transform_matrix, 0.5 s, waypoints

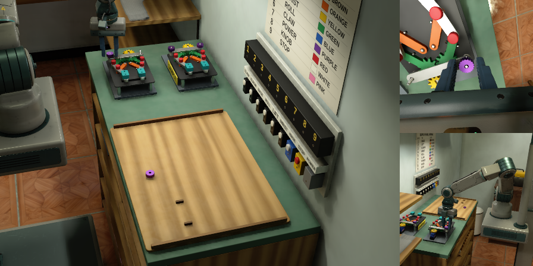R 372 325 85, 0 1 -100, -97 25 0, 31. Base. Camera 127 -1374 1038, 26 76 -60, 95 -30 3
matrix: -0.246 -0.969 0.001 0.372 -0.969 0.246 0.007 0.325 -0.007 0.001 -1.000 0.085; gripper: 0.031
base: 0.000 0.000 0.000

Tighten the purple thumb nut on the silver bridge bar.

matrix: 0.427 -0.904 -0.002 0.372 -0.904 -0.427 -0.002 0.324 0.001 0.002 -1.000 0.086
